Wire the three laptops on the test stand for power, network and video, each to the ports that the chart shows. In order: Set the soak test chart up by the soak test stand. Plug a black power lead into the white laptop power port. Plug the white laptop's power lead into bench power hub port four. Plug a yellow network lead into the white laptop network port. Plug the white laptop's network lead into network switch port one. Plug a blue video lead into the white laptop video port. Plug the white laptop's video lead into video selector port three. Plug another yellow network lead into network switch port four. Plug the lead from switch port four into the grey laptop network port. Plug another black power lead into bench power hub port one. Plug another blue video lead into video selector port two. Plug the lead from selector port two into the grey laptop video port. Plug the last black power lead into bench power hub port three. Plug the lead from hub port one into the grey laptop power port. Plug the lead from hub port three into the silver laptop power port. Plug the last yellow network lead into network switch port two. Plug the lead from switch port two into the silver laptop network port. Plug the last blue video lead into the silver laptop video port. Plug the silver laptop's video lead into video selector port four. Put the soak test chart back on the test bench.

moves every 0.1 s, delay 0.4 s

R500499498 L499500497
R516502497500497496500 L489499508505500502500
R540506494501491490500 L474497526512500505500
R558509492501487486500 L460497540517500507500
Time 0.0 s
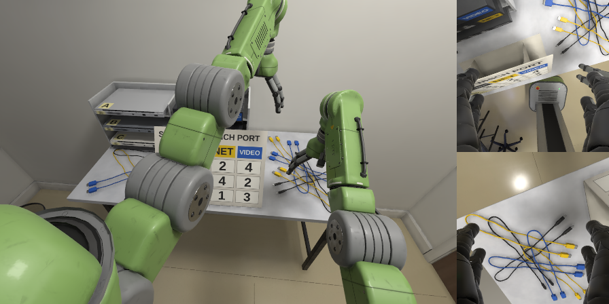C541 R569624360500600501409500541126t518426647i518574647m482574647r482426647e559589288 L522576394500600499591499458126t518574647i518426647m482426647r482574647e492538328 E525541

R567509490500485483500 L452497546519500509500
R573507488498484481500e510509497 L446496548521500511500e486527512
R578506486497483479500e510503497 L442495550523499512500e485531511
R583503482496482477500e517504484 L437492548525498513500
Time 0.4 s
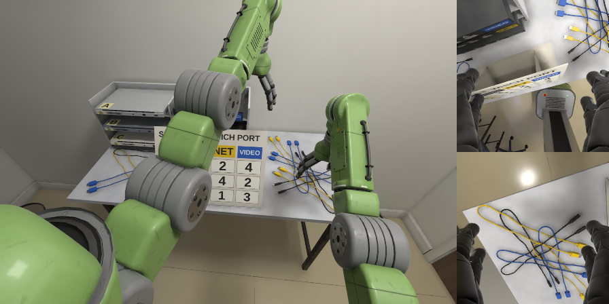C541 R577626359506600501407505535126t518426647i518574647m482574647r482426647e561591288 L517575399497600507590506458126t518574647i518426647m482426647r482574647e490541330 E525541

R585500477494481476500 L432487545526498515500
R586496473491481474500 L427483539527498517500
R586491470489480473500 L424480533528497518500
R584485468486480472500 L423477526529497519500
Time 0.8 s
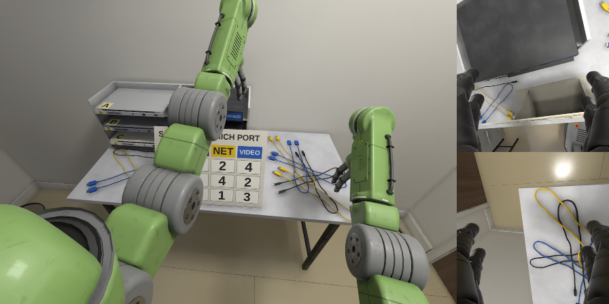C541 R609629355531595503406531513126t518426647i518574647m482574647r482426647e568595284 L494574421483592535588530463126t518574647i518426647m482426647r482574647e484551335 E525541

R581480466484481471500 L424472517529497520500
R576476465481482470500 L428467506529497522500
R570473463479482469500 L434464495529497523500
R562469463476482468500 L442462483529498525500
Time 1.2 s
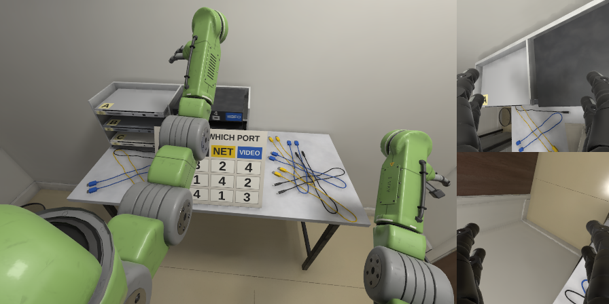C541 R651627343565576506427564477126t518426647i518574647m482574647r482426647e576602275 L459567442460562567577563487126t518574647i518426647m482426647r482574647e475569338 E525541

R554467462474484467500 L450459473528498526500
R544465463472485467500 L461459463527498527500
R535465465470487467500 L471459453527499528500
R525465468468488466500 L483463445525500530500
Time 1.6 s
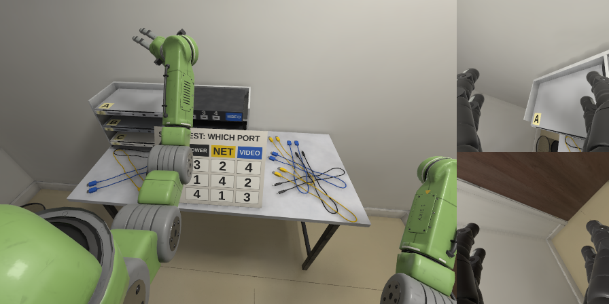C541 R683615329589545509469575441126t518426647i518574647m482574647r482426647e583610265 L429551445445516582553582520126t518574647i518426647m482426647r482574647e463588336 E525541

R515465472467489465500 L493466441523500531500
R504467477467491464500 L506472437522501531500
R495470481466492464500 L518478435520503532500
R486475486466493464500 L529487436517503533500
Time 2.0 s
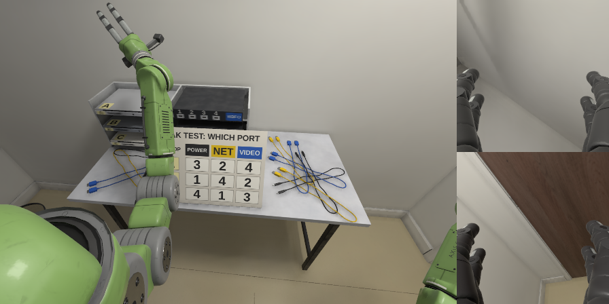C541 R701599315598506518514546412126t518426647i518574647m482574647r482426647e586618254 L413533429448464577520583552126t518574647i518426647m482426647r482574647e454607328 E525541

R478477490467494463500 L537494438515503534500e494522464
R471484495468495462500 L544502443513504534500e497516464
R465490499468495461500 L549509447511505534500
R460496503469495461500 L552519454509506534500
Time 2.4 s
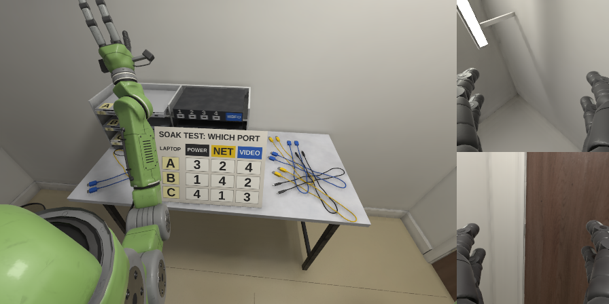C541 R703586308590475534534494406126t518426647i518574647m482574647r482426647e585623243 L417522406471429564491569572126t518574647i518426647m482426647r482574647e447622315 E525541

R455499505471494460500 L553527461507506534500
R449505512474492459500 L551534472505507533500
R444508521476490458500 L550537483502509532500
R443513524478489458500e502498499 L548542490500510531500
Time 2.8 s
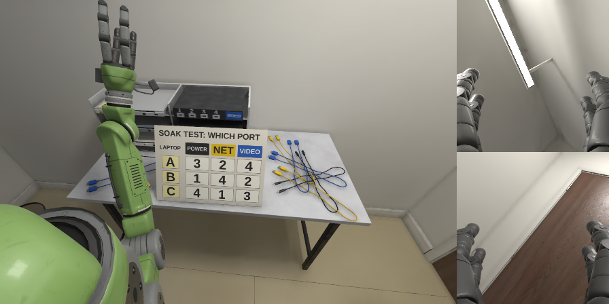C541 R688578307563453562516430430126t518426647i518574647m482574647r482426647e585633236 L439521380518415549466541584126t518574647i518426647m482426647r482574647e446629299 E525541

R443518522480488459500 L543548493500509531500
R445524515482487460500 L536552493499509530500
R449528508484486460500 L530555494498508528500
R455531503487486461500 L523556494498507527500
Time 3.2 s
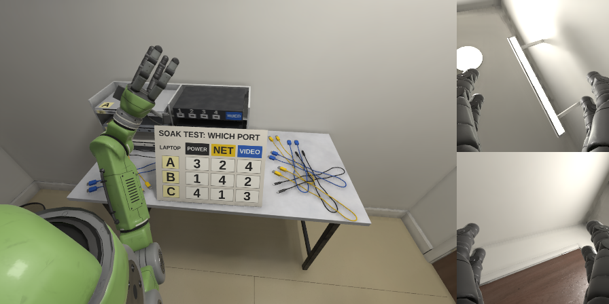C541 R665581315527454585473412461126t518426647i518574647m482574647r482426647e584639233 L463535370559430541461520590126t518574647i518426647m482426647r482574647e446634293 E525541

R459533500489486463500 L517557493497507526500
R463533497490486465500 L511557494497506525500
R468534494491486466500 L507556497496506523500
R473534491493486468500 L504554498496505521500
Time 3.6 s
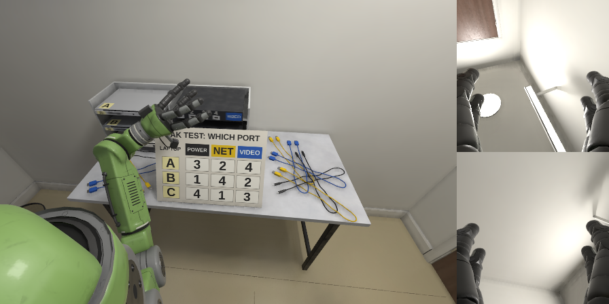C541 R642593321489473596431432473126t518426647i518574647m482574647r482426647e584639232 L479559367585460534466507594126t518574647i518426647m482426647r482574647e447635291 E525541

R478532489494487471500 L501551497496505520500
R482530487495487474500 L499547496496504518500
R485527487495488476500 L496544496497503516500
R490519491497491483500 L497532496497503511500
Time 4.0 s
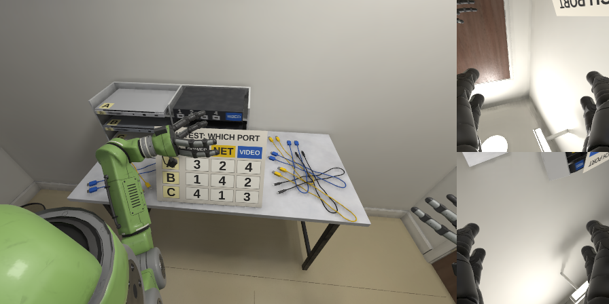C541 R629607320466494594413464466126t518426647i518574647m482574647r482426647e584639233 L484581365595489528471501596126t518574647i518426647m482426647r482574647e447637291 E525541

R495508496498495492500 L498514498
L499502499500500502500
R500499499
hold
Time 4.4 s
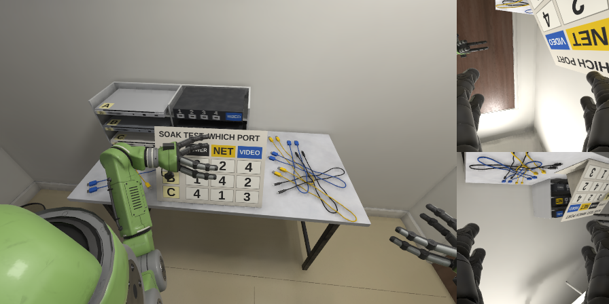C541 R620621315453517586412496453126t518426647i518574647m482574647r482426647e584639232 L484603364596514523477499597126t518574647i518426647m482426647r482574647e447638290 E525541

R500496499e500496500 L500496499e501494500
R499489499e500490500 L500489499e501487500
R499482499e500482500 L500482499e500481500
R500480499e500480500 L499480499e500479500
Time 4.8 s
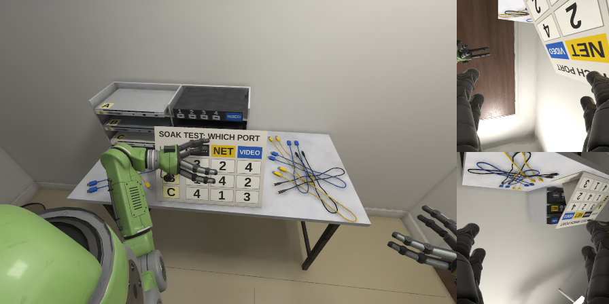C541 R619623314450522584414501449126t518426647i518574647m482574647r482426647e585639233 L484607364596519522478499597126t518574647i518426647m482426647r482574647e447638289 E525541

R500483499e500482500 L499482499e500482500
R499490499e500490500 L500490499e500491501
Le500498502
hold
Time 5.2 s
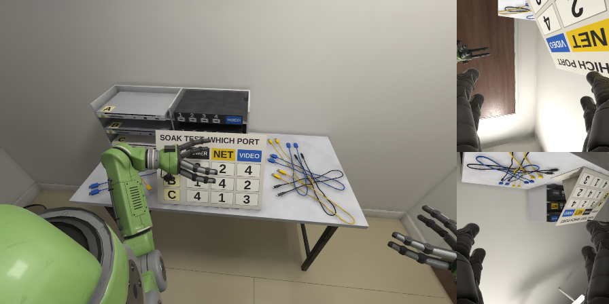C541 R619623314450522584414501449126t518426647i518574647m482574647r482426647e585640233 L484607364596519522478499597126t518574647i518426647m482426647r482574647e447639289 E525541

L499499499
hold
hold
R500499499 B502505506
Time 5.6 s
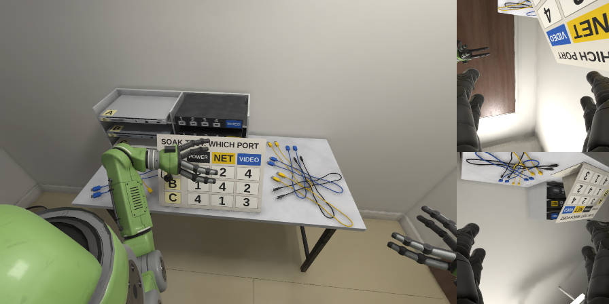C541 R619624314450522584414501449126t518426647i518574647m482574647r482426647e585639233 L484607364596519522478499597126t518574647i518426647m482426647r482574647e447637289 E525541

B507516520
B513529537
B517541551
B520549561
B521553566
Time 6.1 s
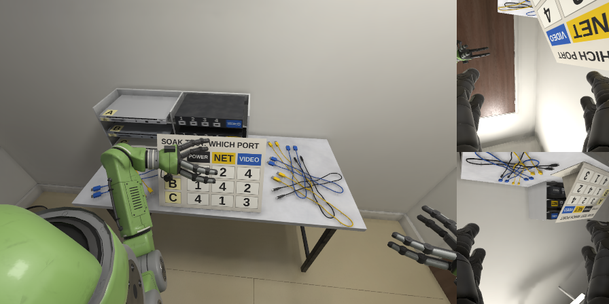C541 R619623314450522584414501449126t518426647i518574647m482574647r482426647e584639234 L484607364596520522478499597126t518574647i518426647m482426647r482574647e447637290 E525541

B520552565
B517546557
B514535545
B509522529
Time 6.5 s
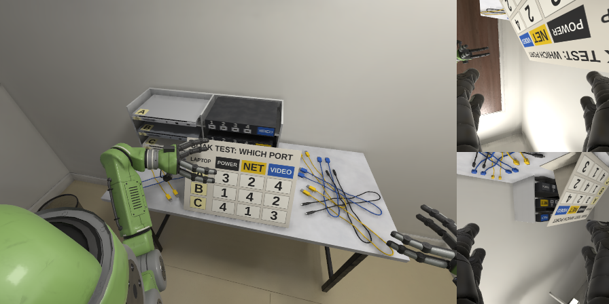C541 R618624315450522584414501449126t518426647i518574647m482574647r482426647e581639239 L483607364596520522478499597126t518574647i518426647m482426647r482574647e441637292 E525541

B504509512
hold
hold
hold
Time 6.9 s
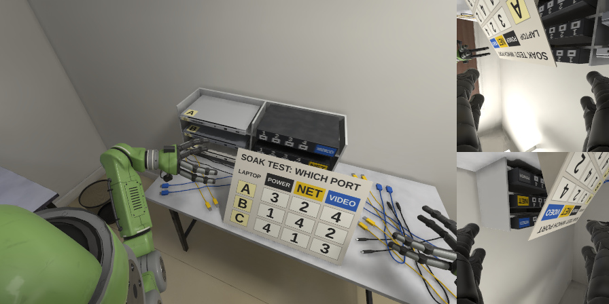C542 R620623313450522584414501449126t518426647i518574647m482574647r482426647e585639233 L484607363596519522478500597126t518574647i518426647m482426647r482574647e446637288 E525541

hold
hold
hold
hold
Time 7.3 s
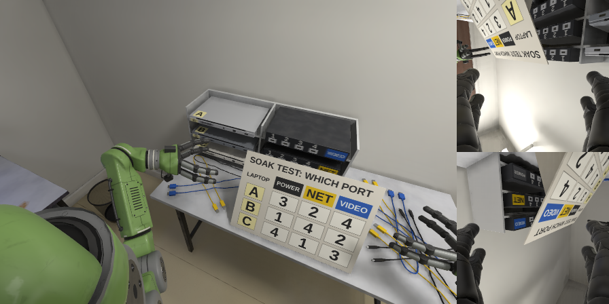C541 R620624313450522584414501449126t518426647i518574647m482574647r482426647e585639233 L484607363596520522478499598126t518574647i518426647m482426647r482574647e447638289 E525541

hold
hold
R499502500500499502500t500503500i500497500m500497500r500503500 L502504500498501499500t500497500i500503500m500503500r500497500
R497506501499497506500t500509500i500491500m500491500r500509500 L504511502495503497500t500491500i500509500m500509500r500491500
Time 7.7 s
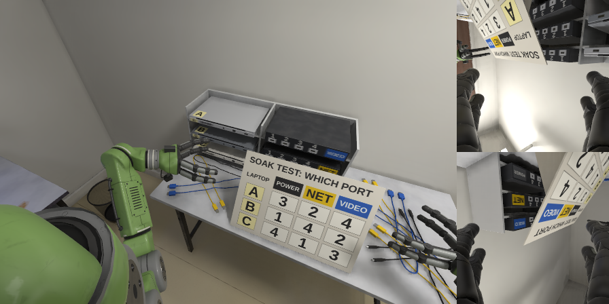C541 R619623314450522584414501449126t518426647i518574647m482574647r482426647e585639233 L484607363596519522478500597126t518574647i518426647m482426647r482574647e448637289 E525541

R495511502497495510500t500512500i500488500m500488500r500512500 L509519503491506495500t500488500i500512500m500512500r500488500
R494515502496493514500t500510500i500489500m500489500r500511500 L514527504488508494500t500490500i500511500m500511500r500489500
R494518503495492516500t500507500i500489500m500489500r500511500 L517533504485509494500t500493500i500511500m500511500r500489500
R494520503494492517500t500505500i500489500m500489500r500511500 L519536503483509494500t500495500i500511500m500511500r500489500
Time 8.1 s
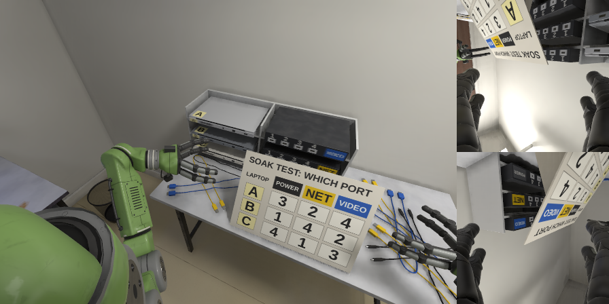C541 R619624314450521584414500448126t518427647i518573647m482573647r482427647e585639233 L484608364596519521478501598126t518573647i518427647m482427647r482573647e447638290 E525541

R493521503493492517500t500505500i500489500m500489500r500511500 L520537503482509494500t500495500i500511500m500511500r500489500
R492520503493492517500t500506500i500489500m500489500r500511500 L520537503483508495500t500494500i500511500m500511500r500489500
R491518504493493515500t500508500i500489500m500489500r500511500 L520532502485507497500t500493500i500511500m500511500r500489500
R490515506494495512500t500508500i500489500m500489500r500511500 L520526501487505498500t500492500i500511500m500511500r500489500
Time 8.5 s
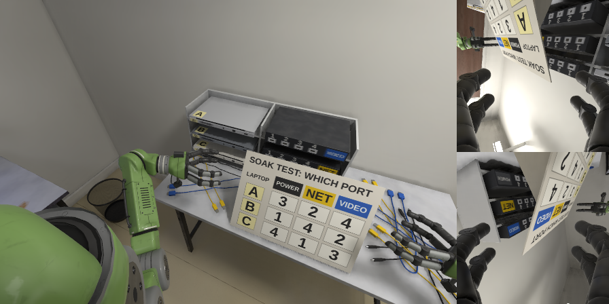C541 R617630315438515577421482441102t518441647i518558647m482558647r482442647e587638235 L490619365599514508490519598102t518559647i518442647m482442647r482558647e449638291 E525541

R488510508496497507500t500509500i500489500m500489500r500511500 L519517500492503499500t500491500i500511500m500511500r500489500
R486505510498498503500t500509500i500495500m500495500r500505500 L519509499496502500500t500491500i500505500m500505500r500495500
R484501511499500501500t500509500i500495500m500495500r500505500 L519503498t500491500i500505500m500505500r500495500
R483500511t500510500 L520502497t500490500
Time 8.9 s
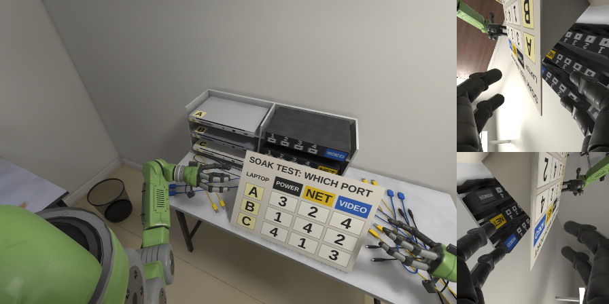C541 R613638316427506569436457436080t518448647i518544647m482544647r482456647e590636238 L499634367600506492504543590080t518552647i518456647m482456647r482544647e451639296 E525541

R485500511t500507498i500487497m500487497r500513497 L519500496t500493499i500513498m500513498r500487498
R487500510500500500500t500502500i500499500m500499500r500501500 L516499496t500499500i500501500m500501500r500499500
R490500508t500501500i500502500 L512499498t500499500i500498500m500498500r500502500
R493500505m500505501r500495501 L508499499t500499500
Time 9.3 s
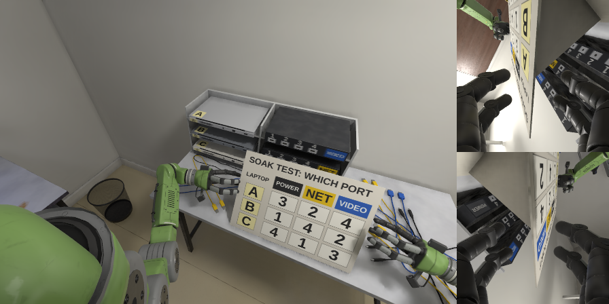C541 R607641321425503566442450436059t518460647i518535647m482535647r482465647e588637240 L507639367599504488508550586060t518540647i518465647m482465647r482535647e454639297 E525541

R497499502 L503499499
hold
hold
hold
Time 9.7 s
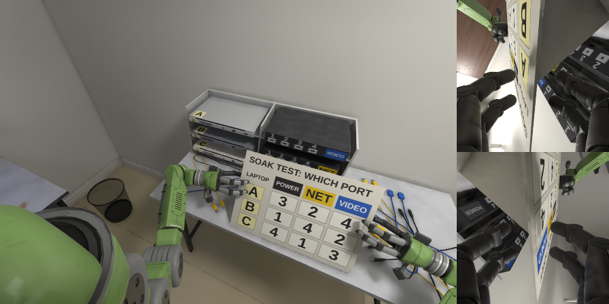C541 R602642325425503566442450436048t518466646i518529646m482529646r482471646e585638241 L514639366599504488508550586048t518535647i518471646m482471646r482529646e457640296 E525541

hold
R499499499
L499499498
R499499498
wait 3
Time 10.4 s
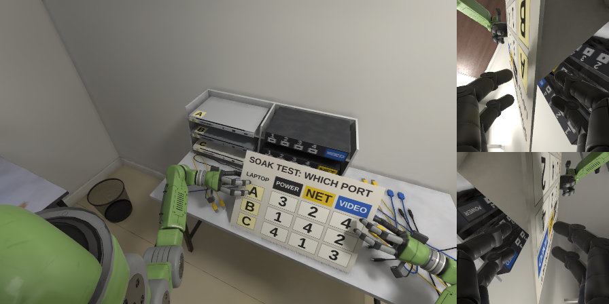C541 R601642326425503566441450436050t518467647i518533646m482533647r482467647e584639241 L516639366599504488508550586050t518534647i518467647m482467647r482533647e457640295 E525541

Rt500505500i500495500m500495500r500505500 Lt500495500i500505500m500505500r500495500
hold
Rt500505500i500495500m500495500r500505500 Lt500495500i500505500m500505500r500495500
Rt500505500i500495500m500495500r500505500 Lt500495500i500505500m500505500r500495500
Rt500505500i500495500m500495500r500505500 Lt500495500i500505500m500505500r500495500
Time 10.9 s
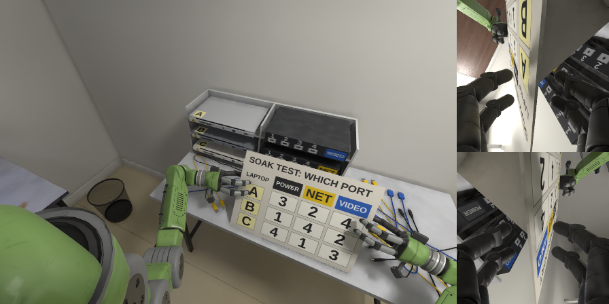C541 R601642326425503566441450436049t518467647i518532646m482533647r482467647e584639241 L515639365599504488508550586050t518533647i518467647m482467647r482533647e457640295 E525541

Rt500505500i500495500m500495500r500505500 Lt500495500i500505500m500505500r500495500
Rt500505500i500495500m500495500r500505500 Lt500495500i500505500m500505500r500495500
Rt500505500i500495500m500495500r500505500 Lt500495500i500505500m500505500r500495500
Rt500505500i500495500m500495500r500505500 Lt500495500i500505500m500505500r500495500
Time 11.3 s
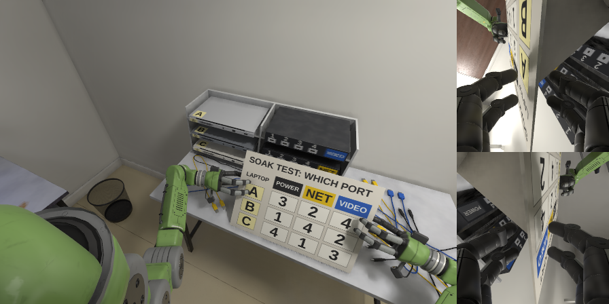C541 R601642326425503566441450436036t518474647i518526646m482526647r482474647e584639241 L515639365599504488508550586036t518526647i518474647m482474647r482526647e457640295 E525541

Rt500505500i500495500m500495500r500505500 Lt500495500i500505500m500505500r500495500
Rt500505500i500495500m500495500r500505500 Lt500495500i500505500m500505500r500495500
Rt500505500i500495500m500495500r500506500 Lt500495500i500505500m500505500r500495500
Rt500505500i500495500m500494500r500506500 Lt500495500i500505500m500505500r500495500
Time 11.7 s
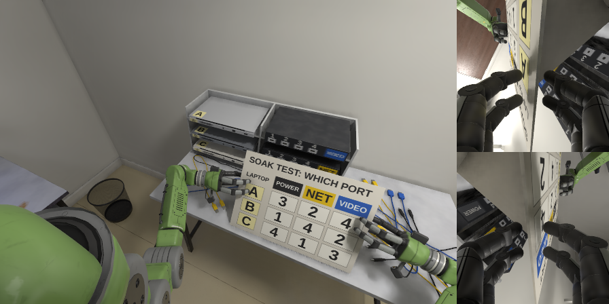C541 R601642326425503566441450436025t518480647i518521646m482521647r482479647e584639241 L515639365599504488508550586025t518520647i518479647m482479647r482521647e457640295 E525541

Rt500505500i500495500m500494500r500506500 Lt500495500i500505500m500505500r500495500
Rt500505500i500498500m500499500r500506500 Lt500495500i500500499m500500499r500495500
Rt500505500i500501500r500506500 Lt500495500i500499500m500499500r500495500
Rt500505500r500505500 Lt500495500r500495500
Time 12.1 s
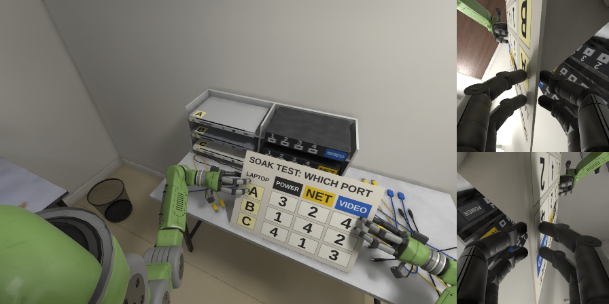C541 R601642326425503566441450436011t518487647i518514647m482514647r482486647e584639241 L515639365599504488508550586012t518513647i518485647m482485647r482514647e457640295 E525541

Rt500506497i500488495m500486495r500510495 Lt500498500i500501500m500501500r500497500
Rt500515491i500472486m500471485r500524485 Lt500494496i500512495m500512495r500490494
Rt500524483i500460474m500459472r500535473 Lt500484490i500527486m500527486r500476485
Rt500526481i500460472m500459470r500538470 Lt500475483i500538475m500538475r500466474
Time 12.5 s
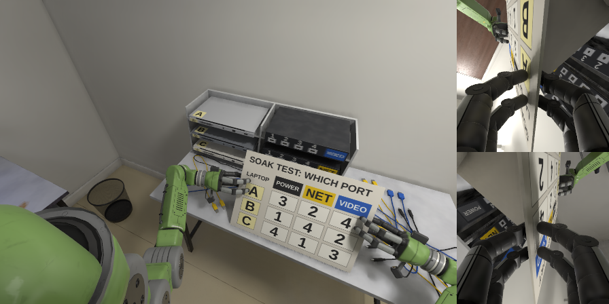C541 R601642326425503566441450436004t518494647i518513647m482513647r482493647e584639241 L515639366599504488508550586004t518507647i518486647m482486647r482508647e457640295 E525541

Rm500460471 Lt500474482i500539473m500539473r500464472
Ri500462473
Rr500537470 Li500537474m500537474
hold
